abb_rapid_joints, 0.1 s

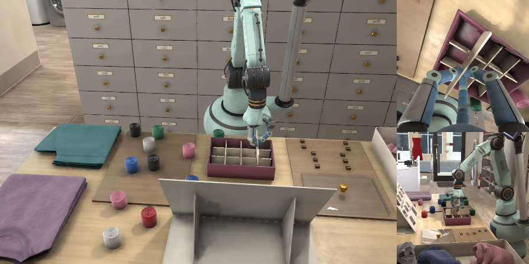R joints -9 -1 125 3 45 96, 333 69 101, 0 7 -100, 2 -100 -7, 1, tips 0 -10 146, 6 5 144, -6 5 145. Torso joints 180. Base. Camera 1454 -8 822, -85 -10 -52, -12 99 -1
MoveAbsJ [-8.8,-0.9,124.9,3.1,44.6,95.6], vmax, fine, tool0;
g_MoveTo 0.6;
Set_thumb [0.0,-9.7,145.7];
Set_index [5.8,4.6,144.3];
Set_middle [-6.3,4.6,144.5];
Set_torso [180.0];
Set_base [0.0,0.0,0.0];

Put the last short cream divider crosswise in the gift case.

MoveAbsJ [-8.9,-0.5,125.0,3.1,44.1,95.6], vmax, fine, tool0;
g_MoveTo 0.0;
Set_thumb [0.0,-0.9,140.8];
Set_index [-2.9,-1.7,138.4];
Set_middle [2.6,-1.7,138.5];
